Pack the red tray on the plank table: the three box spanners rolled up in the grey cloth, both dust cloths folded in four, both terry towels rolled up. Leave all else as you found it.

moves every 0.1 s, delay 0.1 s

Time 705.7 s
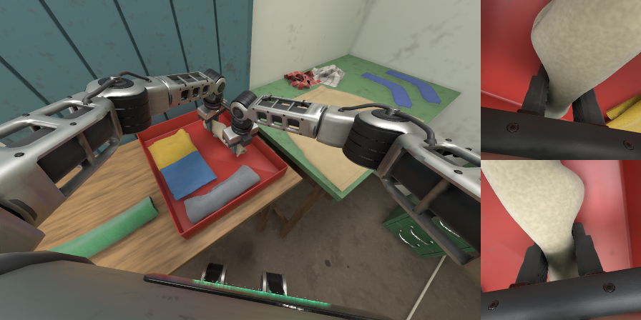C552 R497614352490598516584500554026e557546297 L469614383483598514437500423024e446541314 E508552

R500500500500500500495 L500502500500500500495
hold
R500500501500500500495
hold
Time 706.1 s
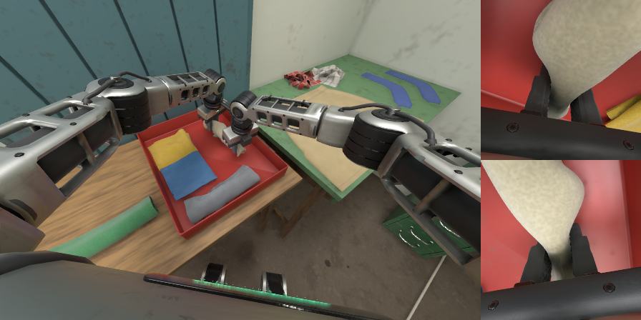C552 R497614351490598516584500554020e557546297 L469614383483597514437500423020e446541314 E508552

L501502500499500500495
hold
R500501500500500500495 L500503499500500500505
hold
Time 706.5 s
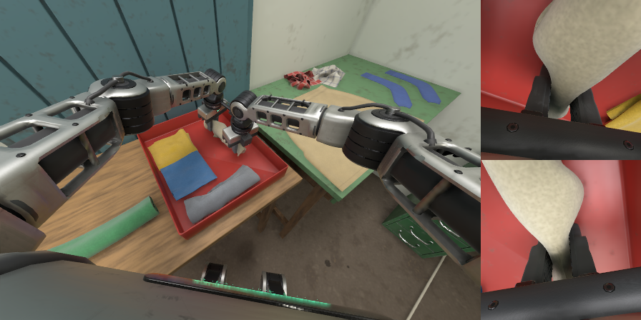C552 R497614352490598516584500554018e557546297 L470614383483598514437500423019e447541314 E508552

R500501500500500500505
R500500500 L500501500500500500505
hold
hold
R500496499499499500500 L500496502500503500500
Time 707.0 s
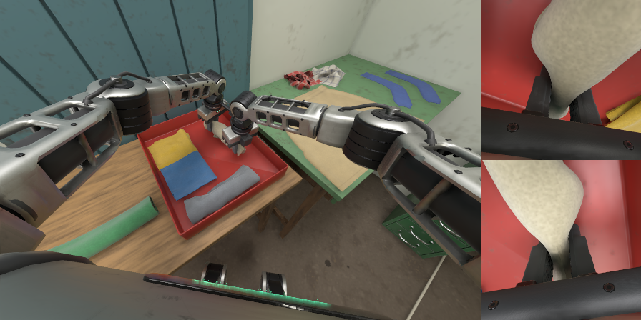C552 R497614352490598516584500554017e557546297 L470614383483597514437500423019e446541314 E508552

R500492498 L500492504500506500500
R500490497499499499500 L500490504500506500500
R500491497 L501491504500506500505
R499492497499499500500 L501491504500507500500
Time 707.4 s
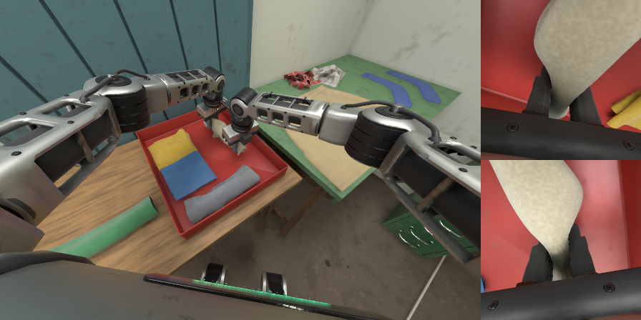C552 R497611351490598515584500555017e557544297 L470612384484597515432500427018e445540314 E508552

R500493497499499500500 L501492504500507500500
R500493497499499500500 L500493504500507500500
R499494498499499499505e501493500 L500494504500506500500
R499495497499499499500 L500494504500506500505
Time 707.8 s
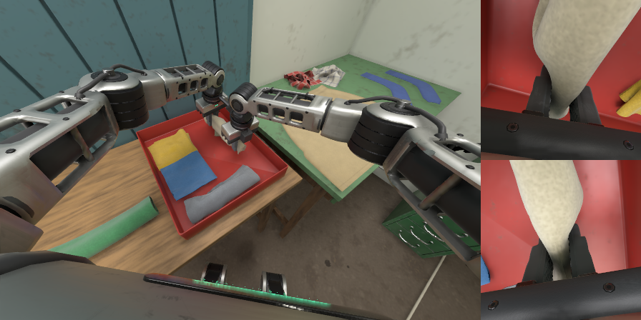C552 R497608350490599514583500556017e558543298 L470609385485597516426500433018e445539314 E508552

R500496497499499499500 L500495504500506500500
R500498498499499500500 L500497503500504500500
hold
L499500501501500500505
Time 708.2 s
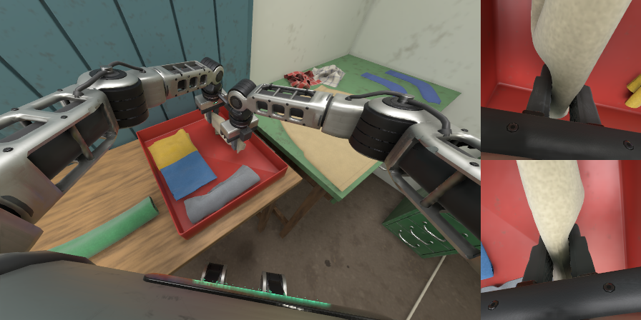C552 R497606349491599513583500557017e558541298 L470606387487598517420500440018e445538315 E508552

hold
L499500500500500500500
R501500499
L499500501
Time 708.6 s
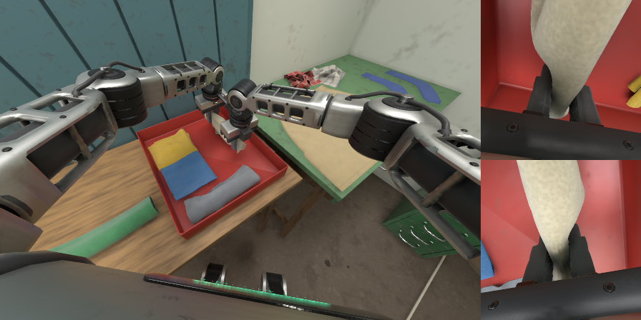C552 R497606349491599513582500557017e558541298 L470606387487597518420500441018e445538315 E508552

hold
hold
hold
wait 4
R498492498 L496492499e492492501
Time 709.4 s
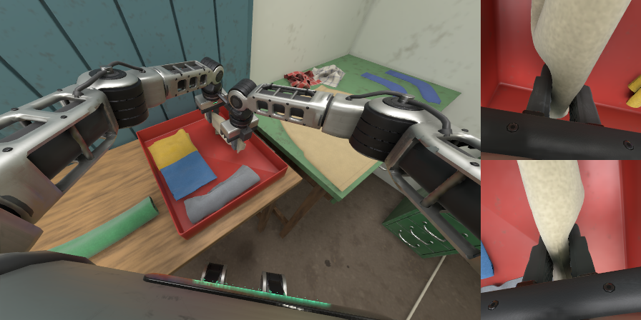C552 R497606349491599513582500557017e558541298 L471606387487598518420500441018e445538315 E508552

R495484497 L493483499e486486501
R493479497 L490478499e484486501
R493480496 L490479498e485487501
R493480496 L491480499
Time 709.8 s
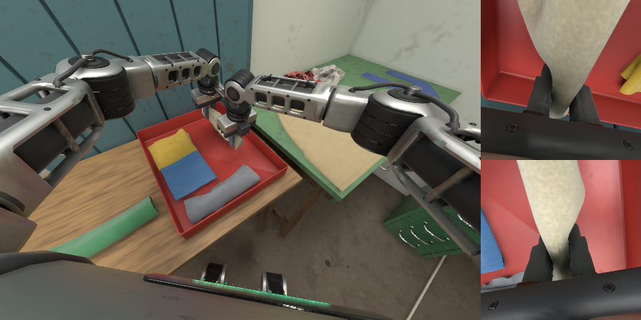C552 R495601348491599513582500557017e558538299 L469601386487598518420500441018e441533315 E508552

R494482496 L491481499
R496488498 L494487500500500501505
hold
hold
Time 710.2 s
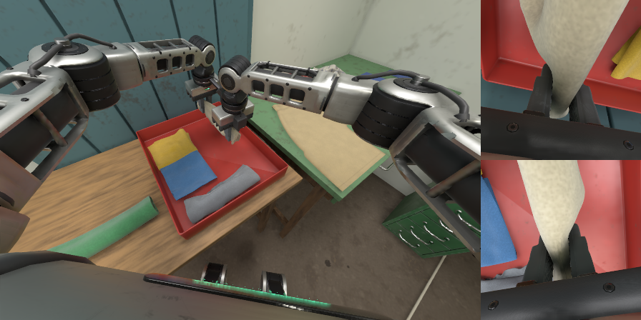C552 R492593347491599513582500557017e557535299 L466593386487597518419500441017e436529315 E508552

hold
R501500499
hold
hold
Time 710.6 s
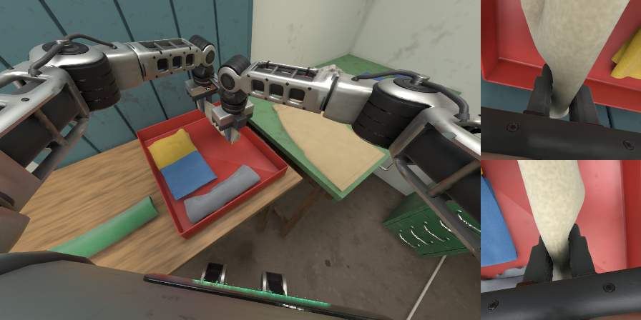C552 R492593347491599513582500557017e556535299 L466593386486597518419499441017e436529315 E508552

hold
R496509503500500499500 L493509504502500499500
R491517505 L487517507503501498500
R490522505501499498500 L486523507502501497500
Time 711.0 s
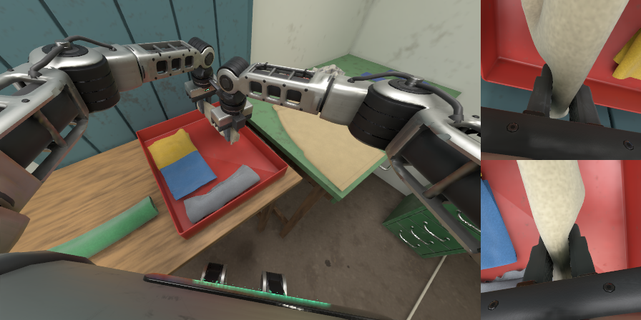C552 R491595348492599513582500557017e555535299 L464595387487597519419501441017e435529315 E508552

R494522504 L491521506
R502521502501500499500 L500521504502500498505
R509520501 L507519503
R515519501501500499500e511505499 L513518502502500498505
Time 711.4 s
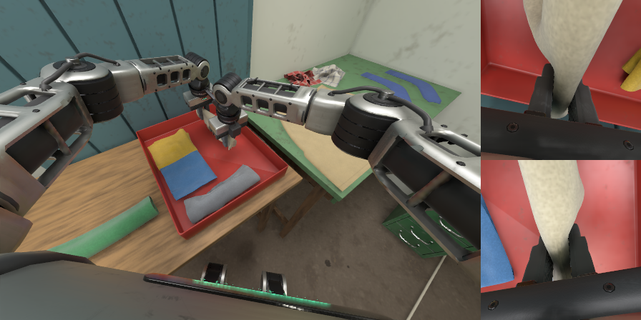C552 R490604350493599514582497557017e550540298 L463604388491597521419505442016e434535314 E508552

R520518500501500498500 L517517502502500498500
R521516500 L519516502502500498500
R521515500500500499500 L518514502502500498500
R518512500501500499500 L516511502502500498500
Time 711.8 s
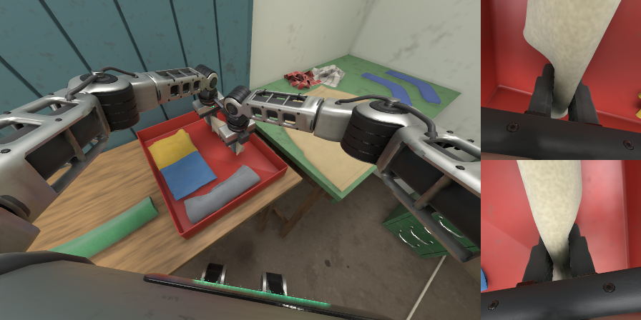C552 R497611350495599515582496556017e554542298 L470611389494597523419508442016e440539314 E508552

R515509499501500498500 L513509501502500499500
R511507499 L508507501
R507505500 L504505502501500499500
R504503500 L502504501
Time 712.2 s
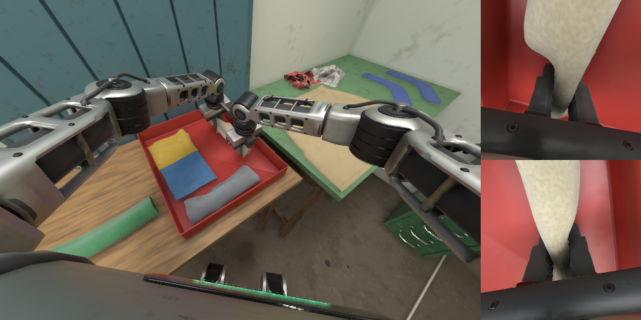C552 R502614350496599517582494556017e559544298 L475614389495597525419511443015e445542314 E508552

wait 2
L499503501
hold
R500500500500500500500 L500501500
hold
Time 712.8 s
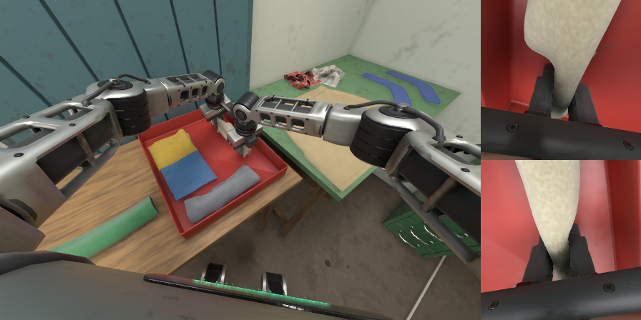C552 R502614350496599517582494556017e559544297 L476614389496597525419511443015e445542314 E508552

hold
hold
R500500500 L500500500
hold
hold
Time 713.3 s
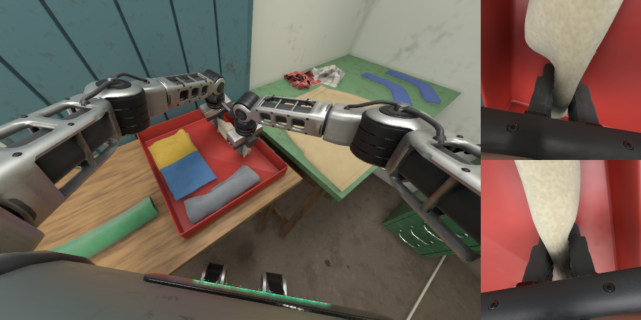C552 R502614350496599516582494556017e559544297 L476614389496597525419512443015e445542314 E508552

L499501500500500500505
L500500500
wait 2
R500500500
hold
R501501500500500500515 L500502501500500500515
R502502500500500500513 L499504501
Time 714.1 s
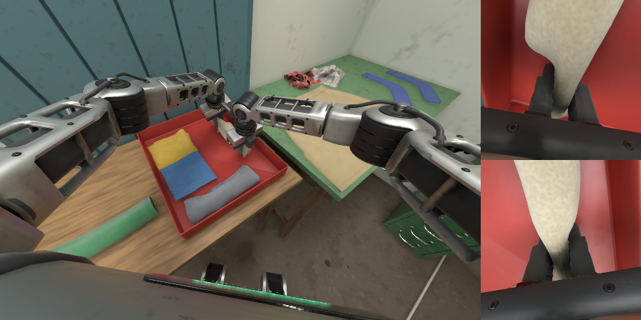C552 R502614350496599516582494556023e559544297 L476614389496597525419511443017e445542314 E508552

R503503499 L499504501
R502502499500500499500
L500501500
L500501500
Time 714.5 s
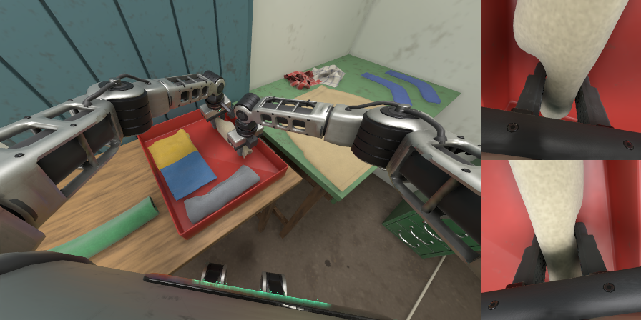C552 R503615350497599516582493556030e560545297 L476615389496597525419511443030e446542314 E508552

hold
hold
hold
hold
hold
R500500500
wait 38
R500500500500500500516 L500500500500500500515
hold
hold
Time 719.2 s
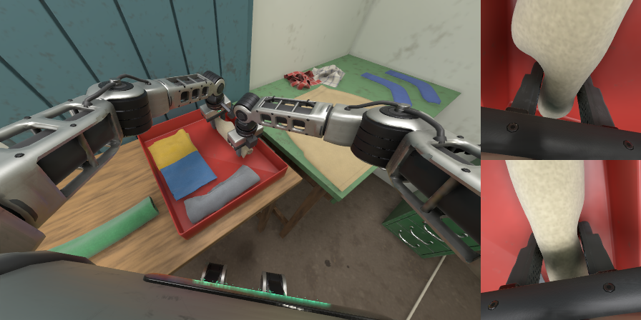C552 R503615350497599516582493556046e560544297 L476615389496597525419511443045e445542314 E508552

hold
R500499500500500500516 L500499500500500500517
R500498501
R500494500500500500506 L500494500500500500505
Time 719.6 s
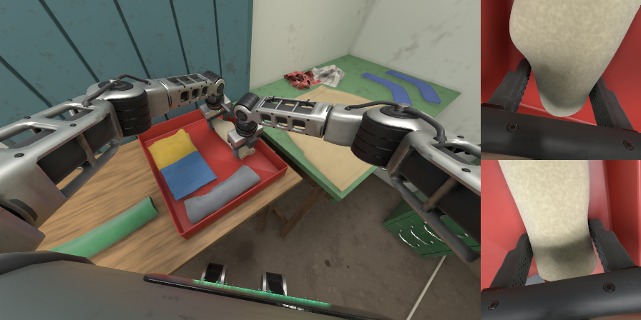C552 R503615350497599516582493556062e560544297 L476615389496597525419511443062e445542314 E508552

R500486498 L500486498
R501478494501500502504 L499477497500500499505
R504472489505500505500 L495470497499501497500
R509473485507500506500 L492470499498501495500
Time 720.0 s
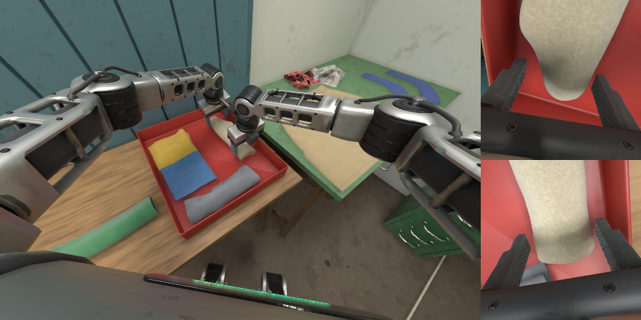C552 R503608348495598518583494556072e563542298 L475608388497597525419512443072e442539314 E508552

R512480483507499506500 L490477501498501495500
R512488483505499505500 L489484502498501496500
R513491483504500505500e529496491 L489487502498501496500
R511493486504500504500e523496492 L491489502499500497500
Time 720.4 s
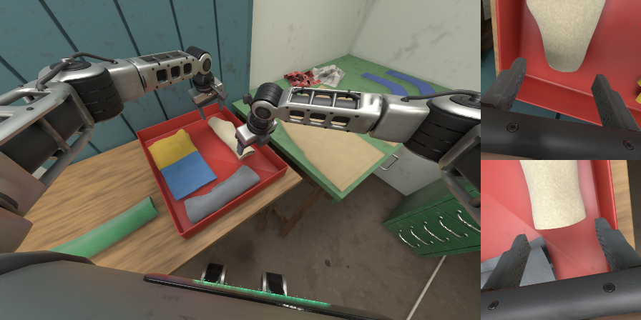C552 R508600341487595527583495556072e578539295 L471598389504597522419516444072e434535314 E508552

R506497492e513497495 L495494501
hold
hold
hold
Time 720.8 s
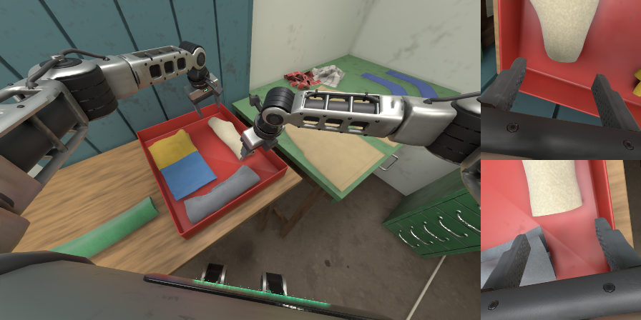C552 R510599338484594530583496556072e584538293 L469596389506597522419517444072e432534314 E508552

hold
hold
L500499500
hold
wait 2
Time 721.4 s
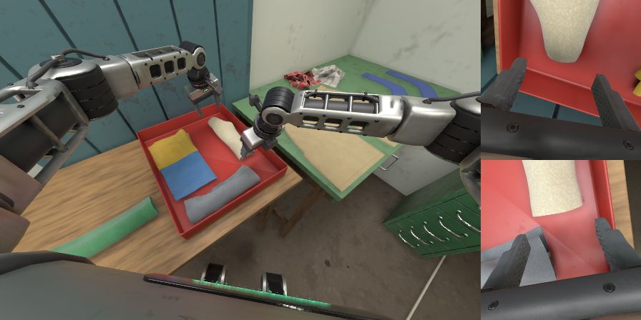C552 R510599338484594530583496556072e584538293 L469596389506597522419517444072e432534314 E508552

R496494498500495499497 L494494486499495499497
R493488495500490497495 L488489472499490498494
R489486492500488496500 L483488465499488497500e453489486
R488489490500488496497 L482492465499488497497e458489485
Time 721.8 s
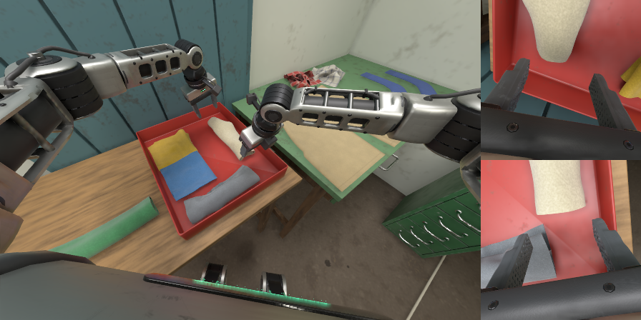C552 R509596337484594529578495562067e583536293 L467594383505598521424518438066e423532312 E508552

R487492489500488496500 L482494465498488498500
R487493489500488496497 L481496465498488498500
R486493489500487496500 L481495465498487497500
R486495489500488495500 L481497464498487497495
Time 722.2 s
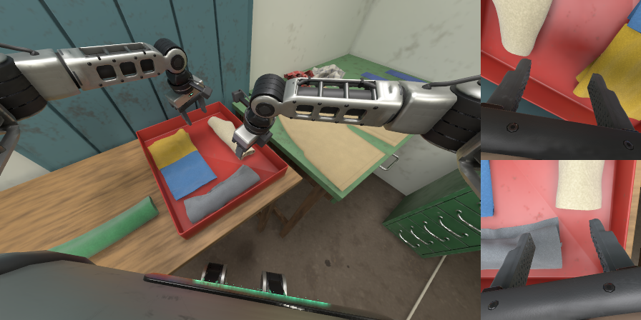C552 R503592333485595526566490575061e580533295 L459590369505598521436519426063e407528305 E508552

R487496489500488495500 L481497465498488498500
R486496489500488496495 L481497466498488498497
R486497488499488496500 L481498465498488498500
R486497489499488496497 L481499465499488498500e474496474
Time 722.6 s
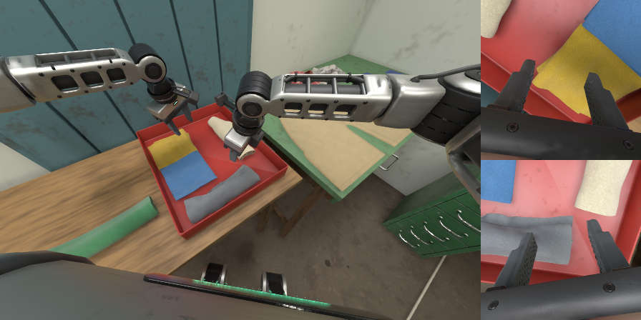C552 R498590329486596524552487584056e575531297 L452589356505598520449520416055e394528296 E508552

R486497489500488496500 L481499466499488498500
R486497488500488496497 L481498466498488497495
R486498488500488496500 L481499465498488497500
R485499489500488496500 L481500465498488498497
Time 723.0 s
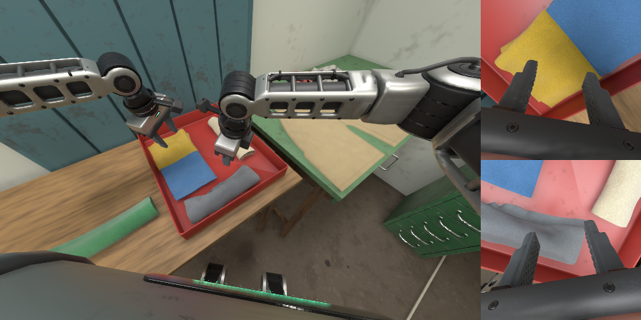C552 R492589324488597521535484592050e568529298 L444588341505598520466520408050e384527284 E508552

R485499489500488496500 L481500465498488498500
R486499489500488496495e484494502 L481500466498488498497
R486500488500488496500e484493502 L481501466499488498500
R486501488500488496497 L482502465499488498500
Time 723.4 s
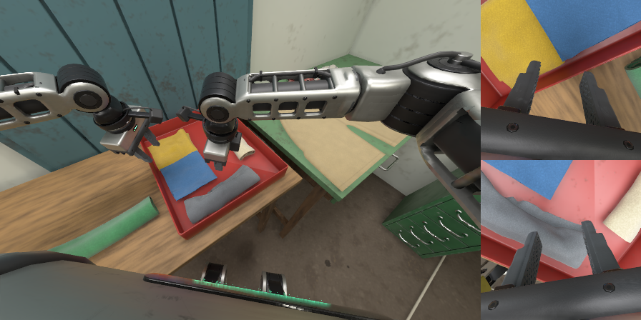C552 R485588319491598519515483597045e562528299 L435588324505598519486519403044e376527269 E508552

R486502489500488496500 L482503465498488498500
R486502490500489497500 L484503468498489498500
R491502494500493498500 L490502480499493499500
L497501493500497499503
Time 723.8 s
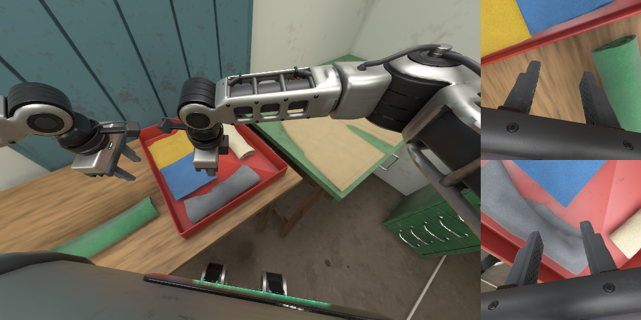C552 R479589314493598517497482598042e555526300 L427589310505598518504518402044e371527252 E508552

hold
L500500500
L500500500499500500495
L500500500
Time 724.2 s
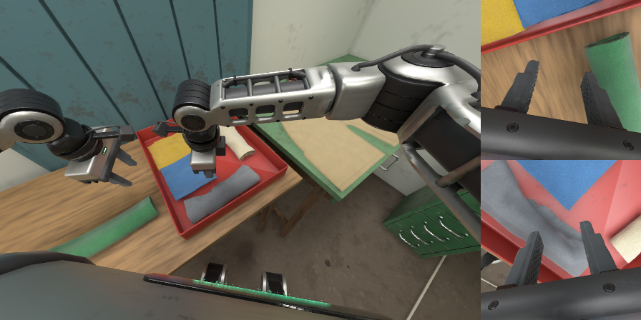C552 R479589313494598517494483598042e554527300 L426589308505598518507518402047e371527250 E508552

hold
hold
B500500503
B500500513
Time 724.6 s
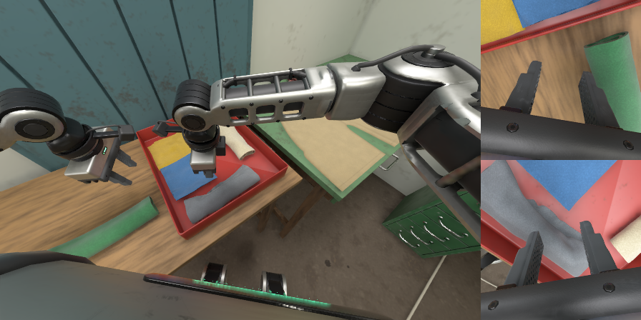C552 R478589313494598517495483598042e554527300 L426589308505598517507517402042e371527250 E508552

B500500527
R499500499 L499500500 B500500542
L499500499 B500500554
L499500499 B500500564
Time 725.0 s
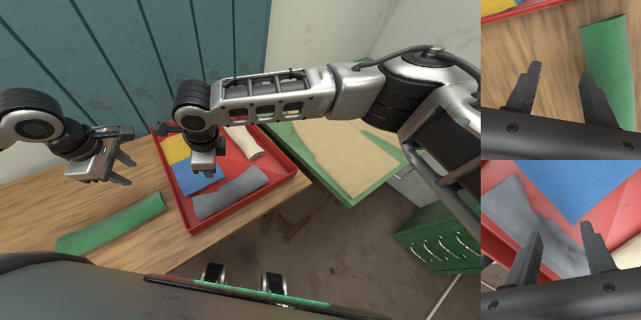C552 R478589313493598517495483598042e555527298 L426589308505598517507517402042e371527253 E508552

R499500500 B500500570
B500500574
B500500574
B500500572
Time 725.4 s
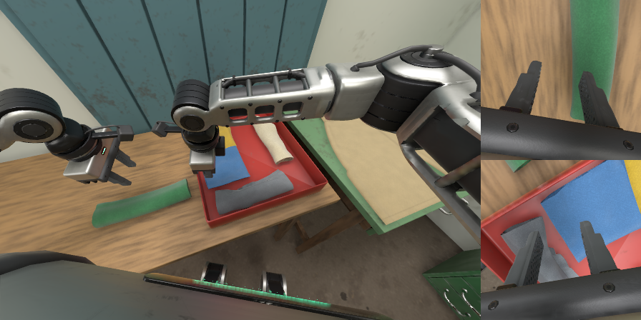C552 R478589313494598517494483598042e556527298 L426589308505598518507517402042e371527253 E508552

B500500567
B500500559
B500500547
B500500534
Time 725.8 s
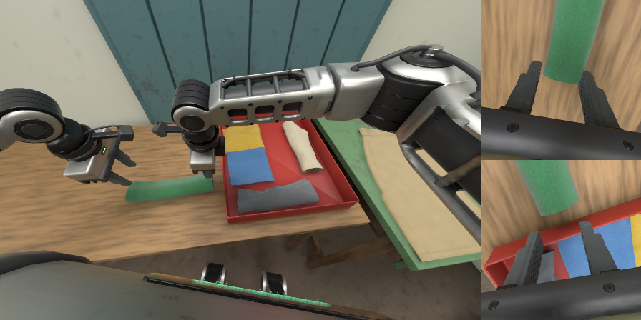C552 R478589313494598517495483598042e555527299 L426589308505598518507517402042e371527252 E508552

R501500500 B500500520
L501500501
hold
R501500501
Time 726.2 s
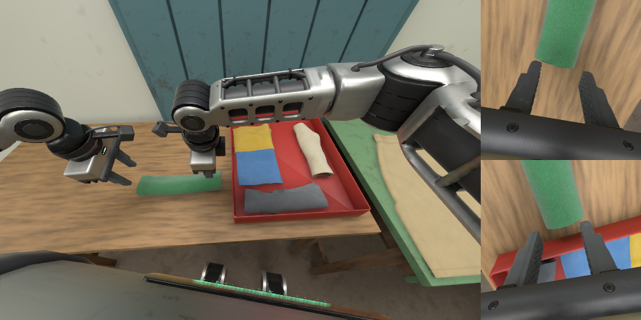C552 R478589313494598517495483598042e553527300 L426589308505598518507517402042e371527250 E508552

hold
hold
R498518499505500500503 L500518500505500500503
R496534499509500500500 L499535501509500500500
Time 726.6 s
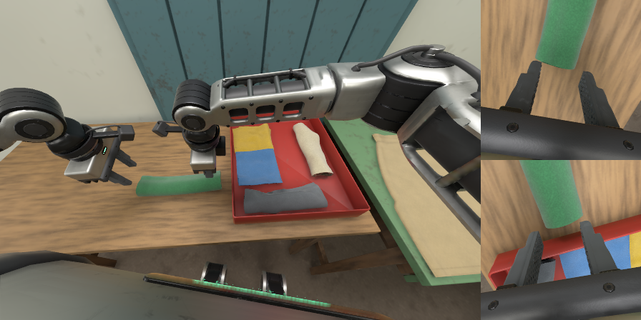C552 R478589314493598518495482598042e554527300 L426589308505598518507518402042e371527250 E508552

R495535498508500501497 L499535500509500500495
R497527499506500501500 L500527500507500500500
R499524499505500500500 L501523500506500500500
R498524499505500500500 L500523499504500500500
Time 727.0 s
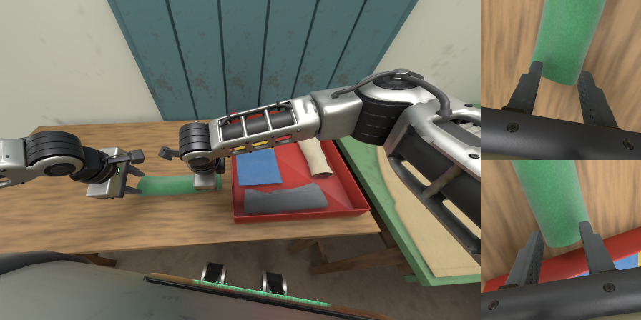C552 R477602313493596528495472596040e551533299 L426602308505596529507528404040e370527249 E508552

R498526500 L500526499502500500500
R500527501501500500494 L500528500501500500494
R501518500501500500500 L500518500502500500500
R500507498502500501494 L500507498502500500494
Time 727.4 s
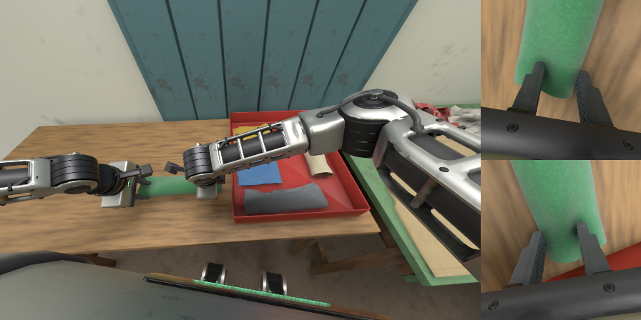C552 R477614313493594532495467594034e549539298 L426614308505594533507533406035e371529253 E508552

R500503497e499499500
R501503497500500500494 L499503497500500500494
R501502497500500499500
R501502497500500499494 L499503496500500501494
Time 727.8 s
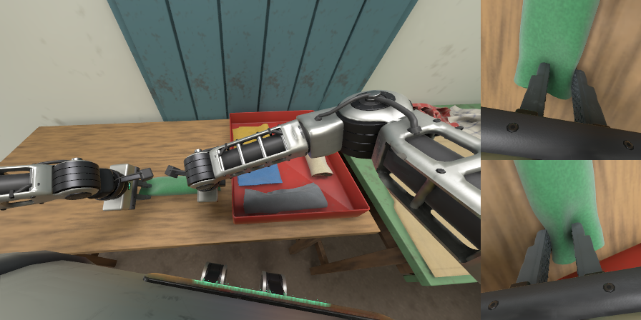C552 R476615313492593535495465593025e549539298 L426615308505593536507535407025e371529253 E508552

R501502497500500500500 L499503496500499501500
R501502497500500500494 L498503496499499500494
hold
L498502498499500500497
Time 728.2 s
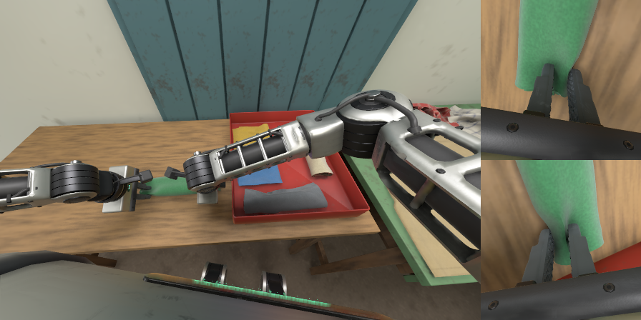C552 R476614312492593536495463593017e548539298 L426614307505593537507537407017e371529252 E508552

R501502498
R501502498499500499497 L498503498
hold
hold
R501503498498500499494 L498503498498499501494
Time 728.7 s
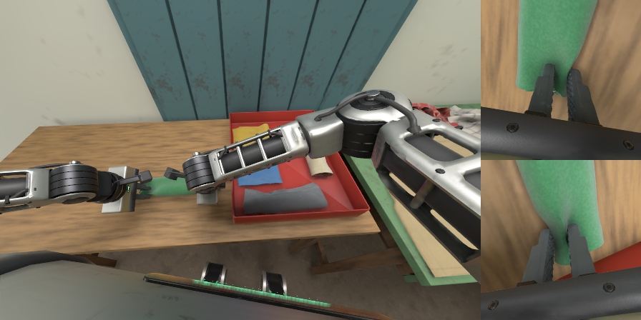C552 R476614312492593537495463593017e548539298 L426614307506593537506537407015e371528252 E508552

hold
R501503499499500500495 L498503499499499501496
hold
R501503499499500499495
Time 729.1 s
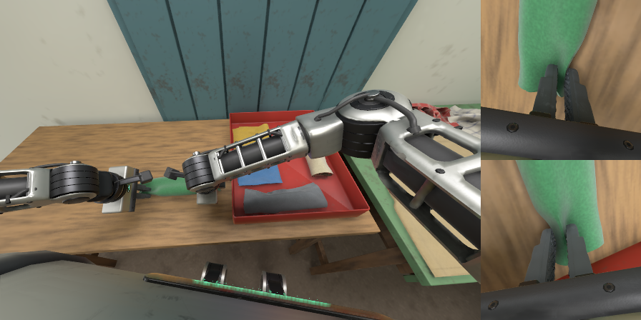C552 R476614312492593536495463593013e548539298 L427614307505593537507537407010e371529252 E508552

hold
L498503499498500500497
hold
L498502499499499500497
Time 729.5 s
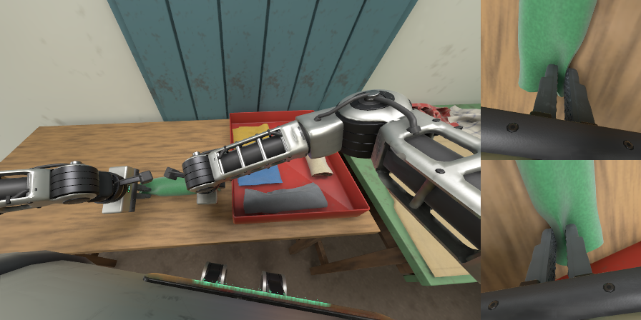C552 R476614312492593537495463593013e548539298 L427614307505593537507537407009e371529252 E508552

hold
hold
R501496500497500499492 L497496501497500501497
R502489503495500499500 L497489503495500501500
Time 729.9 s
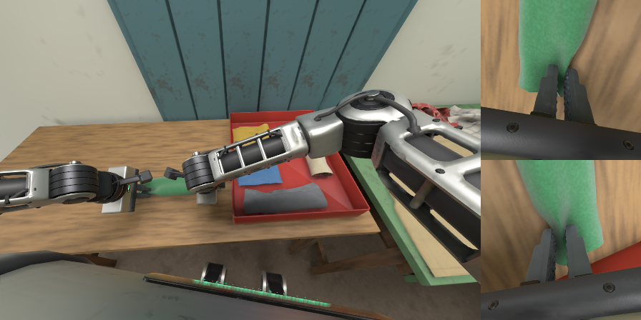C552 R476614312492593537495463593013e548539298 L427614307505593537507537407009e371529252 E508552

R502483506495500499496 L496482506495499501497
R502478508495500499500 L496477509495499501500
R502474509495500499500 L497474510495500501500
R502472510495500499500 L497472511495500500500
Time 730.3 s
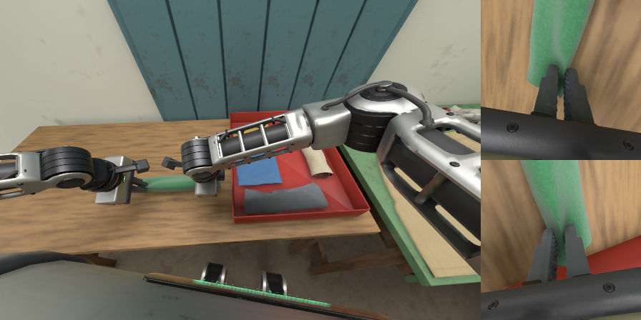C552 R476608313493595530495469595010e550536299 L426607309505595531507531405008e371528251 E508552

R502470510495500499500 L497470511495500500500
R502469509495501499500 L497469511495500500500
R502470507496501499500e502483501 L498470509496500501500
R502472505498500499500e501483500 L498473506497500501500e501500505
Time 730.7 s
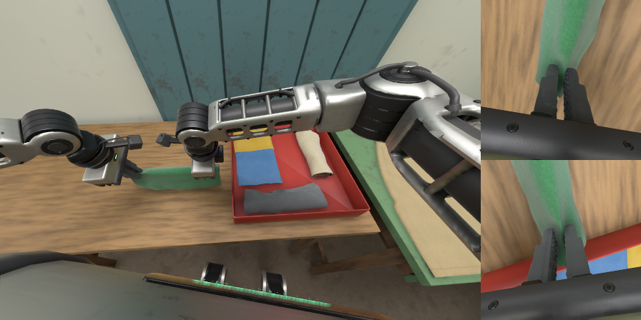C552 R476597317493597524495475597010e551530299 L426597313506597525506525403008e371527252 E508552

R502482503e501489500 L497483503e500500502
R502493501499500499500 L498493501e500500500
Le500500500
hold
